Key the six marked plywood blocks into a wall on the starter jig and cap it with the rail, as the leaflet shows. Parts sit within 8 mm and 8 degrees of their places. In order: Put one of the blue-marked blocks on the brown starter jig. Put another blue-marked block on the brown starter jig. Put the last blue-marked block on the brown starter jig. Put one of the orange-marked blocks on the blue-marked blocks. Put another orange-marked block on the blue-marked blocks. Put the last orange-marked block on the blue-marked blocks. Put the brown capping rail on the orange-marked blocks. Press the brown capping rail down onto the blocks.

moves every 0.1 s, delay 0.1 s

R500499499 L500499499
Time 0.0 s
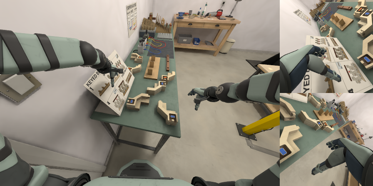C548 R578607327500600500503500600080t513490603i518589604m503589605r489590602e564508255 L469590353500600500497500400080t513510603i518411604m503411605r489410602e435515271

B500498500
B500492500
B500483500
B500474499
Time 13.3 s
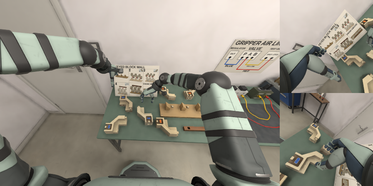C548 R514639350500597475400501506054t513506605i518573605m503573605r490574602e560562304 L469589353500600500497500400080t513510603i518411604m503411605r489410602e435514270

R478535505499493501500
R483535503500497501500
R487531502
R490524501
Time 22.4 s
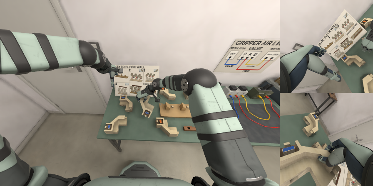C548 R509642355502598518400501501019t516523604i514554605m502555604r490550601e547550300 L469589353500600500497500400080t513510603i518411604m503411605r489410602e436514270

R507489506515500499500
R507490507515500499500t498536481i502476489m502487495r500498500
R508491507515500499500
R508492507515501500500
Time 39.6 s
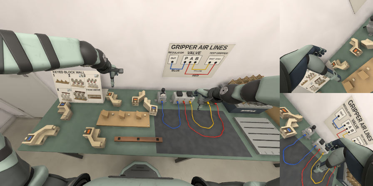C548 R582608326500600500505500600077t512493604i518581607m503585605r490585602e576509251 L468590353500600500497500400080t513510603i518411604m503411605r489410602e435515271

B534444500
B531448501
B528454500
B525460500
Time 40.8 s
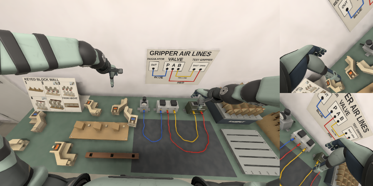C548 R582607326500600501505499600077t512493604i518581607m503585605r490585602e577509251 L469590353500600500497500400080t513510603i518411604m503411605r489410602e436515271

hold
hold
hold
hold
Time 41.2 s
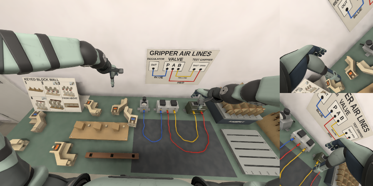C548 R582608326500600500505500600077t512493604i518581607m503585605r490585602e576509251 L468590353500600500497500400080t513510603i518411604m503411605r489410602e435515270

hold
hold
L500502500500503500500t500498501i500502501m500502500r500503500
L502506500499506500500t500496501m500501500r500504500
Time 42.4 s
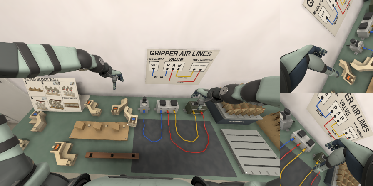C548 R582608326500600500505500600077t512493604i518581607m503585605r490585602e576509251 L472602355501600493454494411077t512504605i518415606m503415605r489414602e428523279

L505515502497517498500
L504515502497517499500
L504515502498518499500
L505516501498518498500
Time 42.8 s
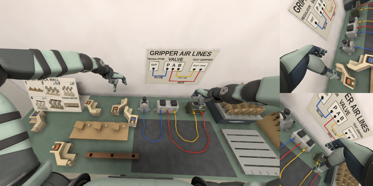C548 R582608326500600500505500600077t512493604i518581607m503585605r490585602e576509251 L474608356501599489433492426079t512507604i518415606m503415605r489414602e427528285

L505516501497517498500
L505515500497517499500
L505515500498517499500
L506516500498517498500
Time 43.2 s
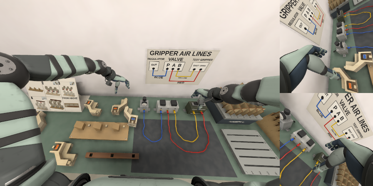C548 R582608326500600500505500600077t512493604i518581607m503585605r490585602e576509251 L476615356499599485416491446079t512507604i518415606m503415605r489414602e429535292

L505517501498517498500
L505517501498517499500
L505517501497517499500
L505517501497517498500
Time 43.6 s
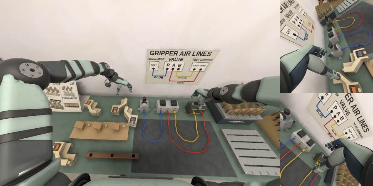C548 R582608326500600500505500600077t512493604i518581607m503585605r490585602e576509251 L479623357497598482405491469079t512507604i518415606m503415605r489414602e432543299

L505519502498517498500
L505520502498517499500
L504521500498517499500
L504524498498517499500
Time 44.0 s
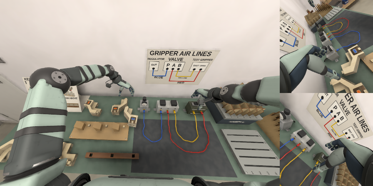C548 R582608326500600500505500600077t512493604i518581607m503585605r490585602e576509251 L481631358494598479400493494079t512507604i518415606m503415605r489414602e438555305

L503529497498517499500
L502533496498516499500
L501539493498511499500
L499540491499505499500
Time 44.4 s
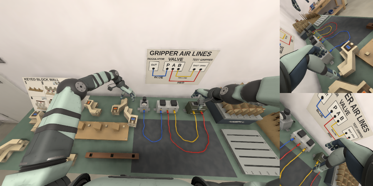C548 R582608326500600500505500600077t512493604i518581607m503585605r490585602e576509250 L482646357491597478402494517079t512507604i518415606m503415605r489414602e443570309

L497536491
L497530492
L498521493
L499514495
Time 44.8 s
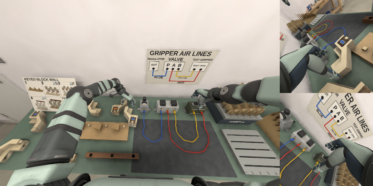C548 R582607326500600500505500600077t512493604i518581607m503585605r490585602e576509250 L481659354491597477402495518079t512507604i518415606m503415605r489414602e444578310

L500506497
hold
hold
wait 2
L499499498
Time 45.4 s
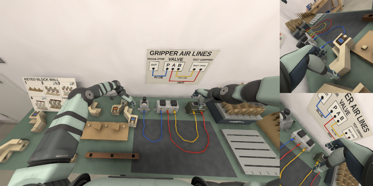C548 R582608326500600500505500600077t512493604i518581607m503585605r490585602e576509251 L481661353491597478402495518079t512507604i518415606m503415605r489414602e444579310

L499498497
hold
hold
hold
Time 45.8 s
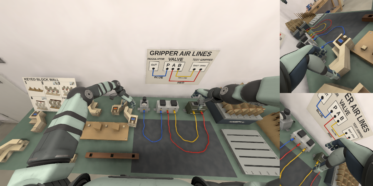C548 R582608326500600500505500600077t512493604i518581607m503585605r490585602e576509251 L481660353491597478402495518079t512507604i518415606m503415605r489414602e444578310

L499502498
L499504498
L499507498
L500509497
L500511497500501500500
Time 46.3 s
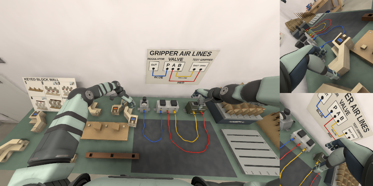C548 R582608326500600500505500600077t512493604i518581607m503585605r490585602e576509251 L480663353491597477402495518079t512507604i518415606m503415605r489414602e444580310

L499513497
L499514496
L498513495
L498512495
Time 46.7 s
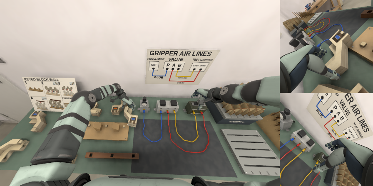C548 R582608326500600500505500600077t512493604i518581607m503585605r490585602e576509250 L480669352491597477402495518079t512507604i518415606m503415605r489414602e445585309

L498512495
L498512495
L498512494
L499510496
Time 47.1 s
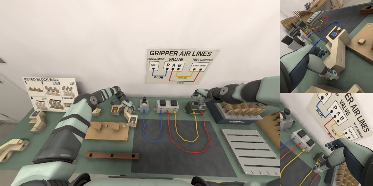C548 R582608326500600500505500600077t512493604i518581607m503585605r490585602e576509251 L480674350491597477402495518079t512507604i518415606m503415605r489414602e445589309

L499508497
L499506497
L500504497
L500502498
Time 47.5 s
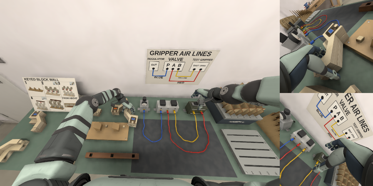C548 R582608326500600500505500600077t512493604i518581607m503585605r490585602e576509250 L479678350491597477402495518079t512507604i518415606m503415605r489414602e445592309

hold
hold
hold
Lt500496500i500501500m500504500r500504500
Lt500494500i500503500m500505500r500505500
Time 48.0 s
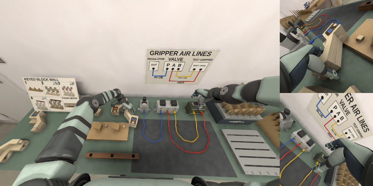C548 R582608326500600500505500600077t512493604i518581607m503585605r490585602e576509251 L479678350491597477402495518078t513506604i518415606m503415605r490415602e445592309

Li500502500m500505500r500505500
Lt500496500i500495499m500505500r500505500
Lt500495500m500505500r500505500
Lt500495500m500505500r500505500
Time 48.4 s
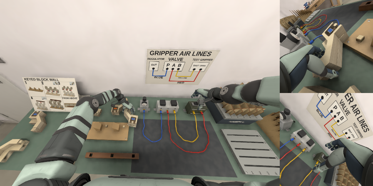C548 R582608326500600500505500600077t512493604i518581607m503585605r490585602e576509251 L479678350491597477402495518067t513499604i518417606m504422605r490422602e445592309

Lt500495500m500505500r500505500
Lt500495500m500505500r500505500
Lt500495500m500505500r500505500
Lt500491500i500503501m500502500r500499500
Lt501475497i500512502m500506499r500498500
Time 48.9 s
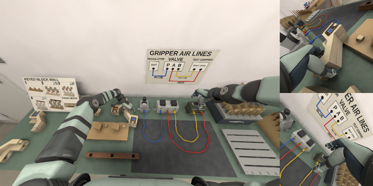C548 R582608326500600500505500600077t512493604i518581607m503585605r490585602e576509251 L479678350491597477402495518062t513496604i518415605m503426605r490427602e445592309

Lt503460491i499522503m500511499
Lt503459489i499521502m500515498r500506500
L500499498t503460488i499521500m501520497r500510500
Lt503460487
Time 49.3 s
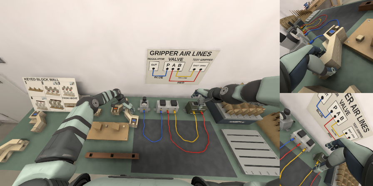C548 R582608326500600500505500600077t512493604i518581607m503585605r490585602e576509250 L480678350491597477402495519055t513491605i518422607m503424605r489424602e445592308

hold
L499498499501500501500t502458486i500516500
L499496498503500501500
L499494497505500500500
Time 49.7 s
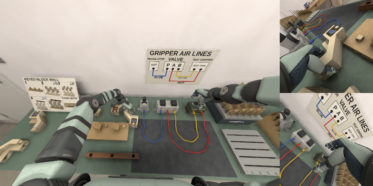C548 R582608326500600500505500600077t512493604i518581607m503585605r490585602e576509250 L479678350490597478402494519053t514491605i517425607m503426606r489426602e445590309

L499492496506500499500
L499491495508500499500
L499489494509500499500
L500489493510500498500
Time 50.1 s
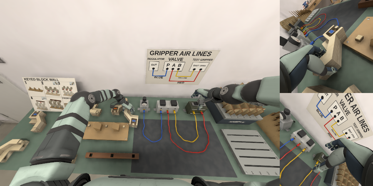C548 R582607326500600500505500600077t512493604i518581607m503585605r490585602e576509250 L479676349491599488402494518053t514491605i517425607m503426606r489426602e443579309

L500489493510500498500e491476498
L499489493510500499500t500458486r501508499
L499489494510500499500
L499490494510500498500
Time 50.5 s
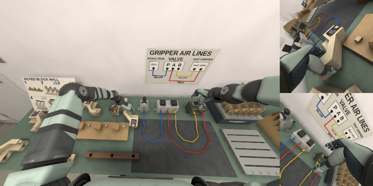C548 R582607326500600500505500600077t512493604i518581607m503585605r490585602e576509250 L479671347493600503402493517053t514491605i518425607m503426606r489426602e440568308

L499490493510500498500
L499490492510500499500
L499490492510500499500
L499490492510500498500
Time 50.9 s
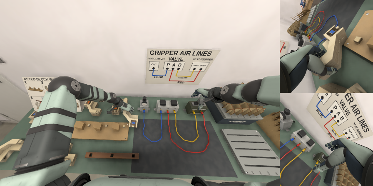C548 R582607326500600500505500600077t512493604i518581607m503585605r490585602e576509250 L479667345496598518401493516053t514491605i518425607m503425605r490426602e438560306

L498490492510501498500
L498490492509501499500
L499490491509500499500
L500490490510500498500
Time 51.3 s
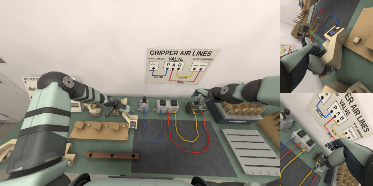C548 R582607326500600500505500600077t512493604i518581607m503585605r490585602e576509250 L478664342498595532401493515053t514491605i518425607m503425605r490426602e436555304

L499490490510500498500
L498491490510500498500
L498490491510500498500t499458486i499515500r501509500
L498491491509500498500
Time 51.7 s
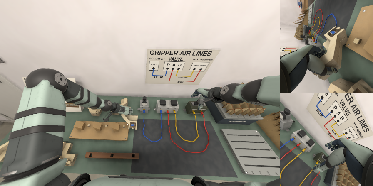C548 R582607326500600500505500600077t512493604i518581607m503585605r490585602e576509250 L478660339500589546401493514053t513491605i518425607m503425605r490426602e432551302

L499492492508500499500
L499494494506500499500
L499495495504501499500
L499496496
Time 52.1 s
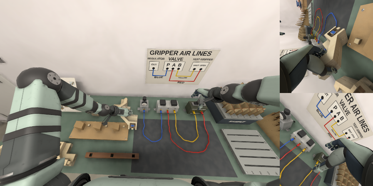C548 R582607326500600500505500600077t512493604i518581607m503585605r490585602e576509250 L477657337502583555401493513053t513491605i518425607m503425605r490426602e430551301

L500497497501500500500
hold
hold
hold
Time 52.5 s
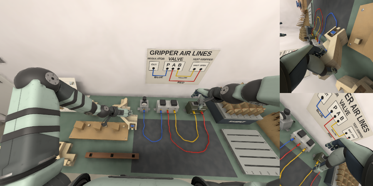C548 R582607326500600500505500600077t512493604i518581607m503585605r490585602e576509250 L478657337502583556401493513053t513491605i518425607m503425605r490426602e430550301

hold
L500496499
L500492500501500500500
L500487501503500499500
L500484501504500499500
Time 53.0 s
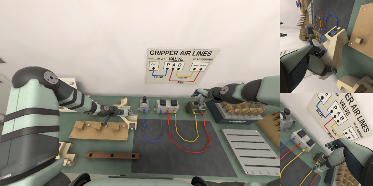C548 R582607326500600500505500600077t512493604i518581607m503585605r490585602e576509250 L478654337502581558401493513053t512491605i518425607m503425606r490425602e429548300

L500482501504500499500
L500480502504500499500
L499481504505500499500
L498482505506500499500
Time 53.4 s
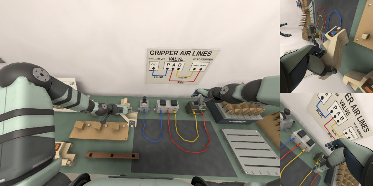C548 R582607326500600500505500600077t512493604i518581607m503585605r490585602e576509250 L478647339503577563401493513053t512491605i518425607m503425606r490425602e428544297

L497484508508500498500
L496486510509500498500t502458486r500509500
L495488512510499498500
L496489513511499498500
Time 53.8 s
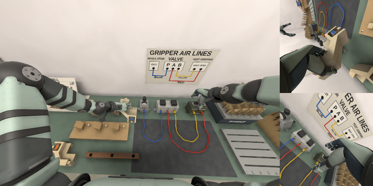C548 R582607326500600500505500600077t512493604i518581607m503585605r490585602e576509250 L476641344504569573401494511053t512491605i518425607m503425606r490425602e425543296

L497490513511500498500
L497490513511500498500
L496490512511500498500
L495490512510500498500
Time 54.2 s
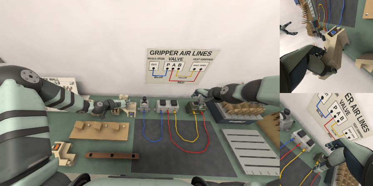C548 R582607326500600500505500600077t512493604i518581607m503585605r490585602e576509250 L475637350506556583401495510053t512491605i518425607m503425606r490425602e421546296

L496491512510499498500
L498491512511499498500
L499491511511500498500
L498492511511500499500
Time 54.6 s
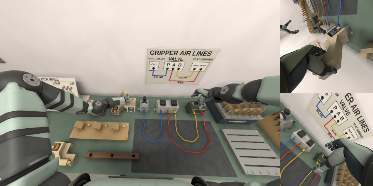C548 R582607326500600500505500600077t512493604i518581607m503585605r490585602e576509250 L474633356506542590400496509053t512491605i518426607m503425606r490425602e419551297

L499493510509500499500
L498494508508500498500
L499495505506500498500t503459486
L499496503504500499500
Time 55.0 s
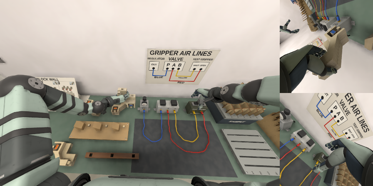C548 R582607326500600500505500600077t512493604i518581607m503585605r490585602e576509250 L473630360507531595400496508053t512491605i518426607m503425606r490425602e417555298

L500497501
hold
hold
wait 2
B497501500
